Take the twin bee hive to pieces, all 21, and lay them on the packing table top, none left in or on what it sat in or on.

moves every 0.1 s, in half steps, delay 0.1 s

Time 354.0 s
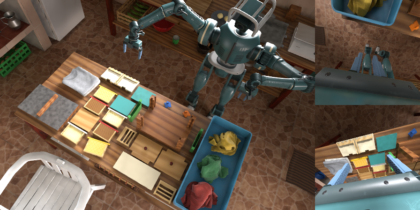C562 R476814512490598481588500452108e550736544 L663825436499600500413499549030e738767429

hold
hold
hold
R500502500
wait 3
Re497502514
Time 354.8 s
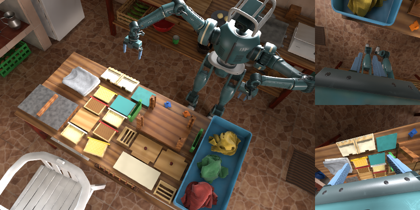C562 R476814512490598481588500452108e550736544 L663825436499600500413499549030e738767429

Re492506527
R499500502e490508537
Re488510538
R499506502e488514538
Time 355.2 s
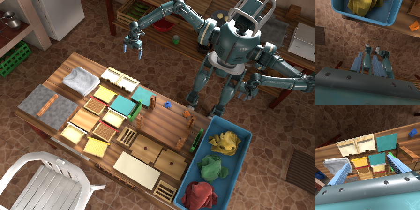C562 R476814512490598481588500452108e548737549 L663825436499600500413499549030e738767429

R493524506495502502500
R487546512490502505500e483524539
R482566519486500508500
R481578521486500508500
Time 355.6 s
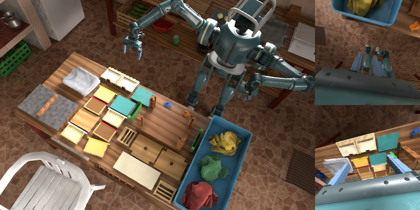C562 R475819514488597478587500451108e545740556 L663825436499600500413499549030e738767429

R481582523486500510500
R481582523484500509500
R480584524484500509500
R477586527484500509500
